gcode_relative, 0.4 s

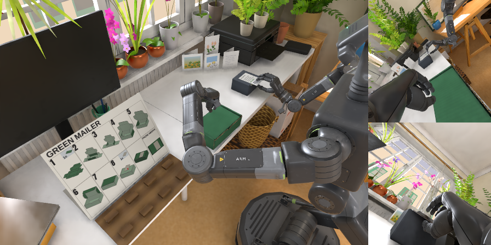R 491 -363 813, 98 0 -21, 21 0 98, 23, tips 15 29 124, 21 67 125, 4 67 125, -13 66 121, -28 69 110. L 525 33 870, 3 -18 -98, -2 98 -18, 7, tips 15 -36 125, 21 -57 126, 4 -58 125, -13 -58 122, -28 -60 109. Base. Camera 52 760 1609, 48 -54 -69, -76 -65 -2

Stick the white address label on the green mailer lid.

T1 G91 G1 X0.5 Y-0.1 Z-0.1 A0.0 B0.0 C0.0 S18.5
T1 M100 (thumb) -0.8 0.2 0.9
T1 M100 (index) 0.0 -1.3 0.0
T1 M100 (middle) -0.2 -1.5 0.3
T1 M100 (ring) 0.0 -1.9 0.0
T1 M100 (little) -0.1 -2.8 0.0
T2 G91 G1 X0.0 Y0.0 Z0.0 A0.0 B0.0 C0.0 S6.7
